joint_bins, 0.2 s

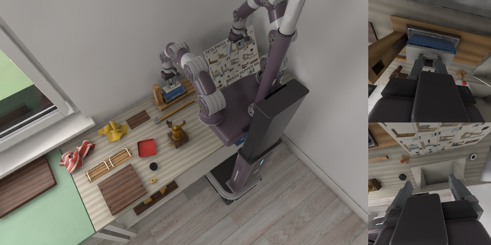R joints 6 1 23 119 0 37 -6, 352 -219 350, 0 0 -100, 0 -100 0, 94. L joints -5 55 33 53 -3 47 7, 523 160 132, -12 5 -99, -1 -100 -5, 32. Torso joints 836. Base. Camera -404 583 1345, 45 -23 -86, -56 -82 -7

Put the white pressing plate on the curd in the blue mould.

128 128 128 128 128 128 128 255 128 124 133 132 130 117 127 55 128 128 128 128
